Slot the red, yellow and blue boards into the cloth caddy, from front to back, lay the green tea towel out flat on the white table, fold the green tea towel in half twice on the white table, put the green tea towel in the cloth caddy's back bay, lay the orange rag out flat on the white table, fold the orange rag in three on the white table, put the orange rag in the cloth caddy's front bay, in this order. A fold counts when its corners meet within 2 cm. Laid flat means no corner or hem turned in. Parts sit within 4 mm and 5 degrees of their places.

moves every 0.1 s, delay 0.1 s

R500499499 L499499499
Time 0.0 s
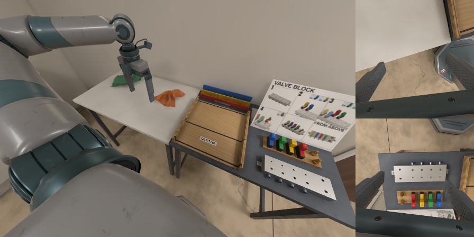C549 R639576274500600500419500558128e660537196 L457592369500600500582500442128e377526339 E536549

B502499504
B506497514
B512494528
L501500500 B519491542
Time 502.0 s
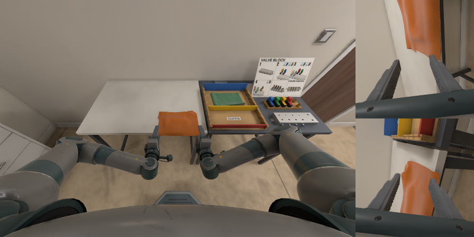C552 R535658349499535594501594465062e614609310 L470658349498535594500594465062e389618301 E500552

R500528485522500500500e495548452 L502526485521501500500e509536461
R499531493519499500500e494541455 L502530492519501500500e510533463
R499529500516499500500e493533463 L501530499516501501500
R500523504512499500500 L500525502512500501500
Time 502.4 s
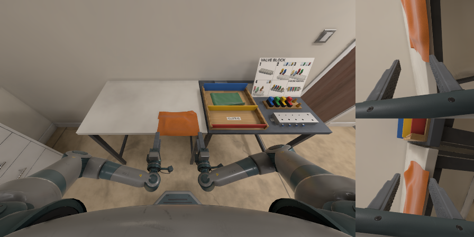C552 R535667346499513599500599487062e612625296 L471666345499513599500599487062e392629289 E500552

R501517504508499500500 L500518503508500500500
R501510502 L500511502
R501504501502500499500 L500505501502500500500
hold
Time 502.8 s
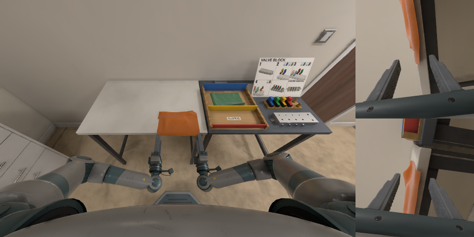C552 R535672347498504600500600496062e611630290 L471672346499504600500600496062e395633285 E500552

hold
hold
R500500502500500500488 L500499502500500500488
R499499506 L501499506
R499500511 L500499511
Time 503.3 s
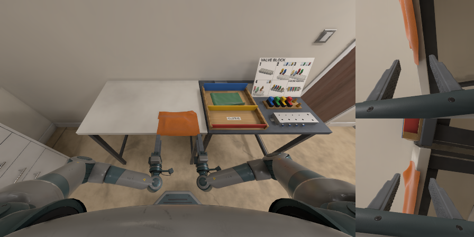C552 R535672347498504600501600496057e610630290 L471673346499504600500600496061e396634285 E500552

R499500515500500501500 L499500515
R499500517 L499501518
R499499518 L499501518
R499499515 L500500516
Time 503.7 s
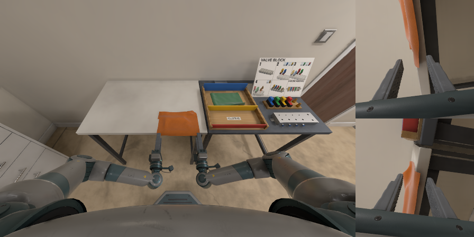C552 R535673352499504600500600496050e610630291 L471673351498503600500600497050e396633287 E500552

R499499512 L500499513
R499499507501501500500 L500499508
L500499504500501500500
hold
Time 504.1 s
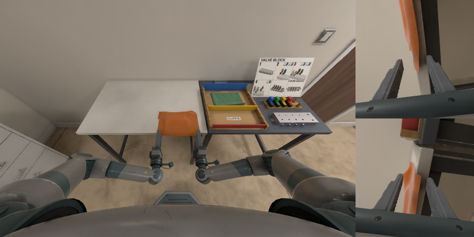C552 R535673356499503600500600497050e609629292 L470673355499504600500600496050e396632288 E500552

R500499499500500500500
hold
hold
R500499499500500500464 L500499499500500500464
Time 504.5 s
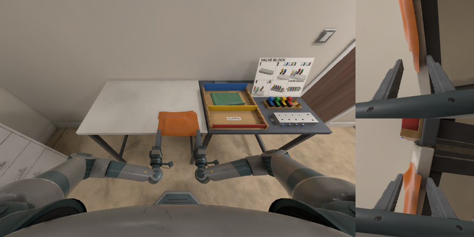C552 R534673356499503600500600497050e609629292 L471673356499504600500600496050e396632288 E500552

hold
hold
hold
hold
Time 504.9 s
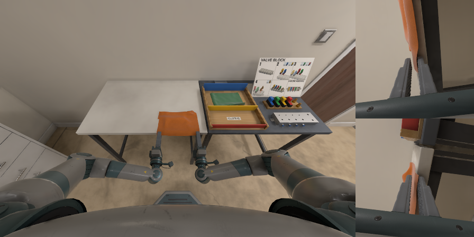C552 R534673356499503600500600497014e609629292 L471673356499504600500600496014e396632288 E500552

hold
R500499499500500500486 L500499499500500500486
hold
hold
hold
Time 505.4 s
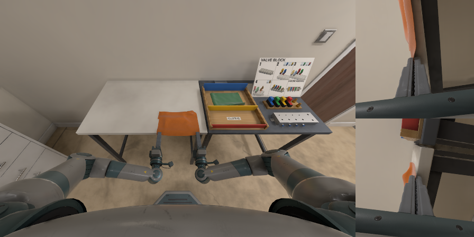C552 R534673356499503600500600497002e609629292 L471673356499504600500600496002e396632288 E500552

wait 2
R500497499499500500500 L500496500499500500500
R500493499498500500500 L500492500498500500500
R500485498495500500500e508489507 L499485500495500500500e493491507
R500477498493500500500 L500477499493500499500
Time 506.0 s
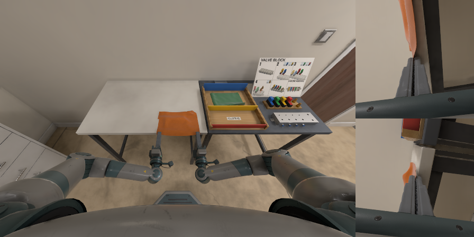C552 R534672356499505600500600495002e609629293 L471672356499505600500600495002e395631289 E500552

R499469501490499500500 L500470502491499499500
R499465505489500499500 L501465507490499499500
R499464509487500499500 L501462511488500500500e488477520
R500464513486500500500e513473520 L501462514486500500500
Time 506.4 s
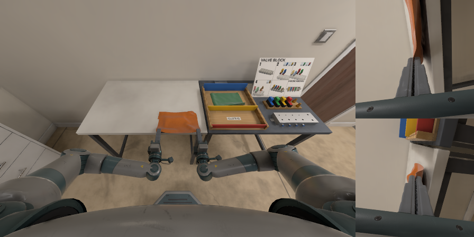C552 R534663357499516599500599484002e613624296 L470663357499515599501599485002e392627291 E500552

R500464514485500500500 L501461515485501500500
R500462514486499500500 L500462515485500500500
R500461513486500500500 L500463514486500500500
R500460513486500500500e507467524 L501463513486500500500
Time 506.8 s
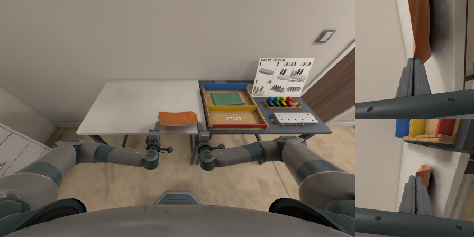C552 R534652362499531595501595469002e617615302 L470651362499531595501595469002e388619298 E500552

R500461513486500500500 L501463513486500500500
R500462515486500500500 L501463515486500500500e498468528
R500464516486500500500 L500463517486500500500
R500465518487500500500 L499463519487500500500
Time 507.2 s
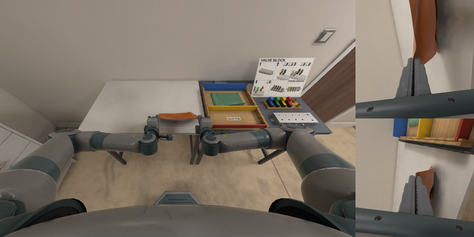C552 R534640367499545589500589455002e619606309 L471640367499545589501589455002e387611306 E500552

R500464520488500500500 L499464519488500500500
R499464522489500500500e500463522 L498465519489500500500
R499464523490500500500 L499466519490500500500
R498464525491500500500 L499466520491500499500
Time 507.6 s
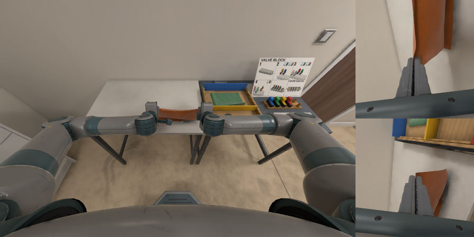C552 R534629373499557582501582443002e619595316 L470629373499557582501582443002e387600313 E500552

R498465525491500500500 L500466521491500499500
R499466526491500500500 L500465522491500499500
R499467525491500500500 L501465523491500500500
R499466525491500501500 L501466524491501500500e506467518
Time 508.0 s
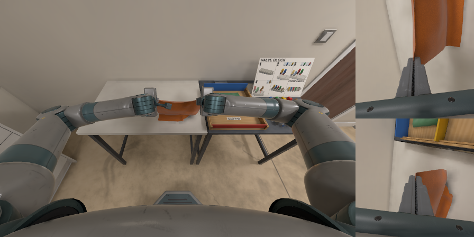C552 R534618382500565576501576435002e618584322 L470619380499565576502576435002e388591319 E500552

R499465525491500501500 L501466524491501500500
R500464524491500501500 L500466523491500500500
R500467522492499500500 L500468522492500500500
R500470520493499500500 L500473520493500500500
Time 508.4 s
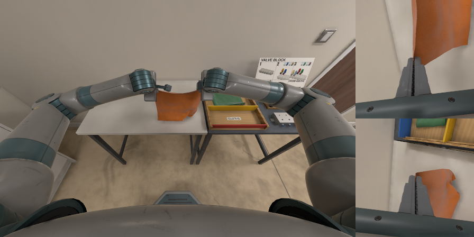C552 R534608390499572569500569428002e616575326 L470608388499572569501569428002e390581324 E500552

R501478515495500500500 L500479517494500500500
R501485510496500500500 L500485512
R500491505 L500491507
hold
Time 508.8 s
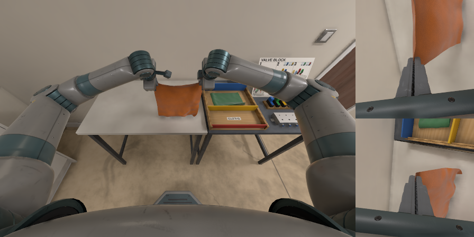C552 R534601395499576565501565424002e614568329 L470602394499576565501565424002e392574328 E500552

hold
hold
hold
hold
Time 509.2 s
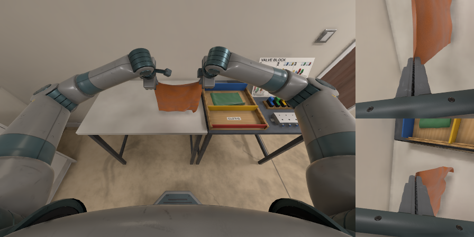C552 R534601395499577564501564423002e614567329 L470601394499576565501565424002e393573328 E500552

hold
hold
hold
hold
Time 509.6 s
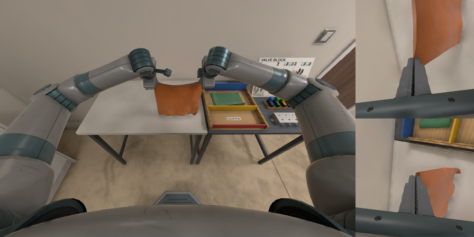C552 R534601395499577564501564423002e614567329 L470601394499576565501565424002e393573328 E500552

hold
hold
hold
hold
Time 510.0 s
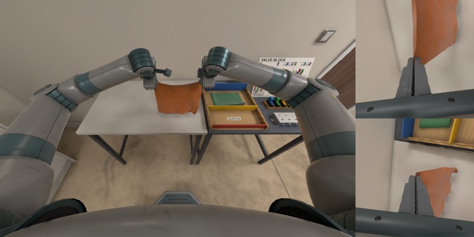C552 R534601395499577564501564423002e614567329 L470601394499576565501565424002e393573328 E500552

hold
hold
hold
hold
